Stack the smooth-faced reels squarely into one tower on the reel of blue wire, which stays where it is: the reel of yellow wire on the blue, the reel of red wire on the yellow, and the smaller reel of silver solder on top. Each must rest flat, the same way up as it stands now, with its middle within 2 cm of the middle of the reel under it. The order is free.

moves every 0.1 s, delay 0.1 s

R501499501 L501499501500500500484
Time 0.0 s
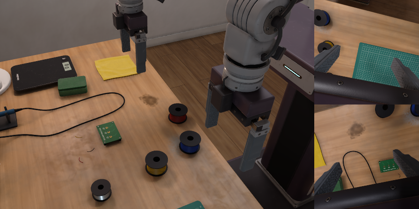C541 R484619436500600500541500409110e535522460 L535613349500600500541500409110e584513377

L497504504
L491511508
L483520514
L476527520
L472531524
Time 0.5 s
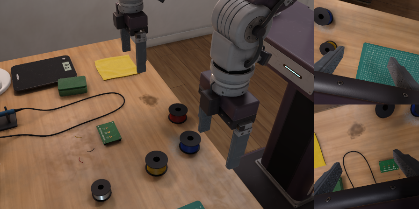C541 R484619436500600500541500409110e535522460 L528621354501600500541500409094e576518377

L471533525
R501499500 L471533525
L471532525
L471531524
L471531523
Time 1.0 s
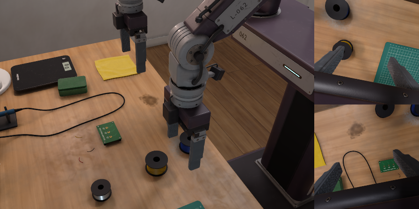C541 R484619436500600500541500409110e535521460 L513638367501600500541500409094e561532381

L474529521
L478525518
L483519514
L489512510
L494506505
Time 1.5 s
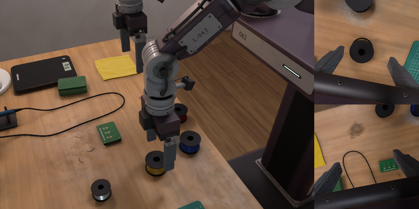C541 R484619436500600500541500409110e535521460 L502650376501600500541500409094e553545385

hold
hold
L501499500
hold
L501505500
L501515501
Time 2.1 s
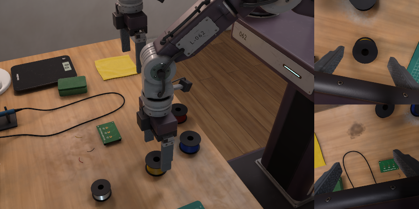C541 R484619436500600500541500409110e535522460 L501652376500600500541500409094e552546385

L501522501
L501524500
L502520500
L502513500500500501460
L501506500500500501460
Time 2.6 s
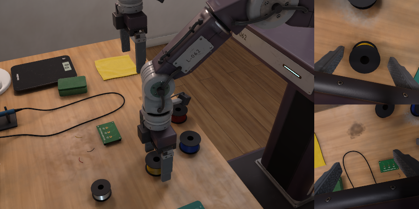C541 R484619436500600500541500409110e535521460 L501663376500600500541500409092e550554385

L501503500500500500460
L500501500500500500460
L500501500500500500490
L501501500500500500490
L501501500500500500490
hold
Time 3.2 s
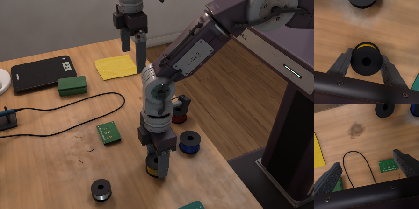C541 R484619436500600500541500409110e535522460 L501663376500600500541500409057e550554385

hold
L502491501
L504481503
L509471507
L514468511
L515475511
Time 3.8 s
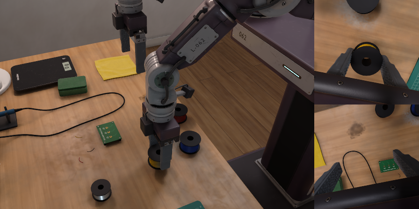C541 R484619436500600500541500409110e535521460 L504653379499600500541500409057e553544387

L512486508
L506494504
hold
hold
hold
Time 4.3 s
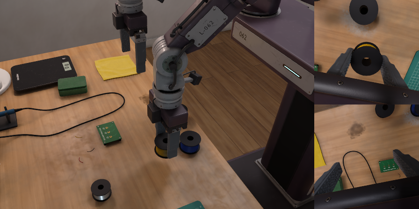C541 R484619436500600500541500409110e535522460 L507650381500600500541500409057e555540388

hold
hold
L502498501
hold
hold
